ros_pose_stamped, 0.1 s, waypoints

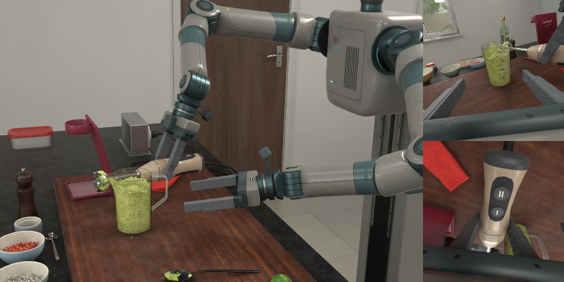R 713 29 136, 41 10 -91, -24 97 0, 57. L 684 233 142, 91 -38 -17, -39 -92 0, 128. Camera 1060 1477 682, -31 -91 -29, -95 32 1
right_pose: {position: {x: 0.7134, y: 0.0285, z: 0.1364}, orientation: {x: -0.119, y: 0.969, z: 0.026, w: 0.214}}
right_gripper: {position: 0.0568}
left_pose: {position: {x: 0.6843, y: 0.2327, z: 0.1421}, orientation: {x: 0.751, y: -0.152, z: 0.630, w: 0.127}}
left_gripper: {position: 0.1280}

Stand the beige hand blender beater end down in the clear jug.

right_pose: {position: {x: 0.7114, y: 0.0258, z: 0.1665}, orientation: {x: -0.119, y: 0.969, z: 0.027, w: 0.216}}
right_gripper: {position: 0.0465}
left_pose: {position: {x: 0.6837, y: 0.2325, z: 0.1420}, orientation: {x: 0.751, y: -0.154, z: 0.630, w: 0.126}}
